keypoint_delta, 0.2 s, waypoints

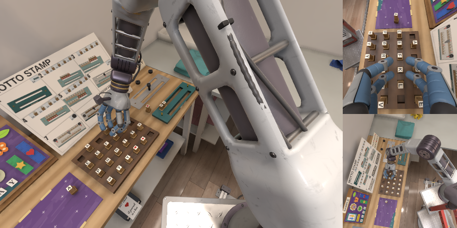R -219 503 326, -29 82 -49, -85 1 52, 26, tips 18 -21 147, 18 21 147, -18 21 147, -18 -21 147. Base. Head 2 52. Camera 578, 0 79 61, 100 0 0

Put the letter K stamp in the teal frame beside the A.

R495501495496499503504499498t500500500i500500500m500500500r500501500 B500500500 E501500
